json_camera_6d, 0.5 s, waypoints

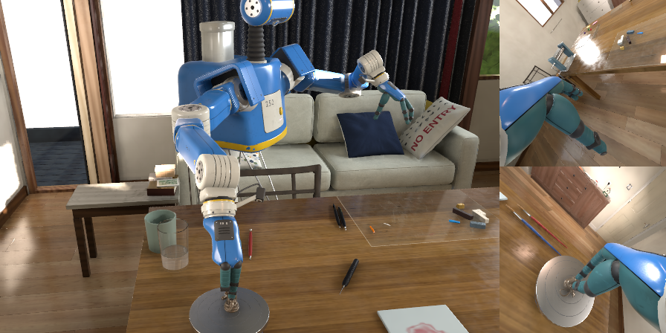R -35 230 812, 0 93 36, 11 36 -93, 0, tips 15 35 125, 16 53 126, 7 45 64. L 525 -177 1619, 0 93 37, -87 -18 45, 96, tips 15 12 123, 21 -106 124, 4 -106 125. Base. Camera 611, 0 -93 -37
{"right": {"position": [-0.035, 0.230, 0.812], "rotation": [0.994, -0.041, 0.102, 0.110, 0.356, -0.928], "gripper": 0.000, "thumb": [0.015, 0.035, 0.125], "index": [0.016, 0.053, 0.126], "middle": [0.007, 0.045, 0.064]}, "left": {"position": [0.525, -0.177, 1.619], "rotation": [-0.487, 0.321, -0.812, -0.873, -0.178, 0.454], "gripper": 0.096, "thumb": [0.015, 0.012, 0.123], "index": [0.021, -0.106, 0.124], "middle": [0.004, -0.106, 0.125]}, "base": [0.000, 0.000, 0.000]}

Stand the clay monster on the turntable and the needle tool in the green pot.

{"right": {"position": [-0.035, 0.231, 0.812], "rotation": [0.994, -0.042, 0.102, 0.110, 0.356, -0.928], "gripper": 0.021, "thumb": [0.015, 0.021, 0.124], "index": [0.015, 0.071, 0.125], "middle": [0.007, 0.043, 0.074]}, "left": {"position": [0.525, -0.177, 1.619], "rotation": [-0.487, 0.320, -0.812, -0.873, -0.177, 0.454], "gripper": 0.096, "thumb": [0.015, 0.012, 0.123], "index": [0.021, -0.106, 0.124], "middle": [0.004, -0.106, 0.125]}, "base": [0.000, 0.000, 0.000]}
